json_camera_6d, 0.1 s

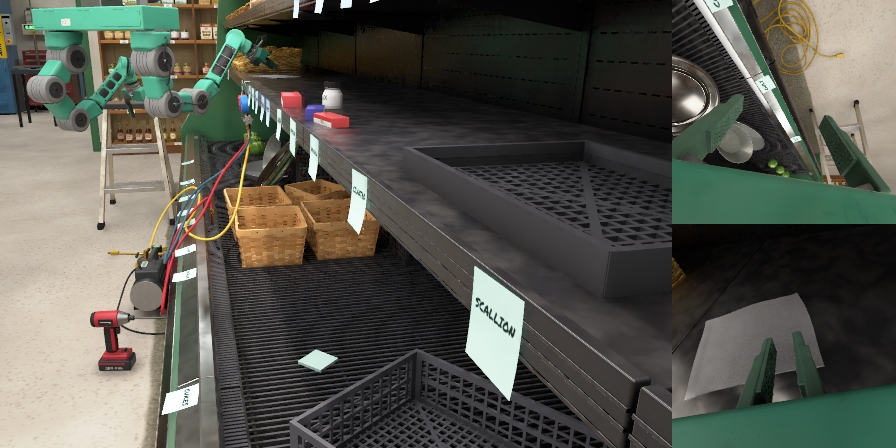R -279 -723 2724, 65 32 69, 65 23 -72, 22. L -922 -515 2801, 12 80 58, -93 -11 34, 104. Base. Camera 795, 0 -95 -30
{"right": {"position": [-0.279, -0.723, 2.724], "rotation": [0.385, -0.921, 0.061, 0.655, 0.226, -0.721], "gripper": 0.022}, "left": {"position": [-0.922, -0.515, 2.801], "rotation": [-0.339, 0.585, -0.737, -0.934, -0.112, 0.340], "gripper": 0.104}, "base": [0.000, 0.000, 0.000]}

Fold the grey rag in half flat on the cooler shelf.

{"right": {"position": [-0.247, -0.714, 2.738], "rotation": [0.372, -0.926, 0.062, 0.675, 0.224, -0.703], "gripper": 0.022}, "left": {"position": [-0.923, -0.516, 2.801], "rotation": [-0.339, 0.584, -0.738, -0.934, -0.113, 0.340], "gripper": 0.104}, "base": [0.000, 0.000, 0.000]}
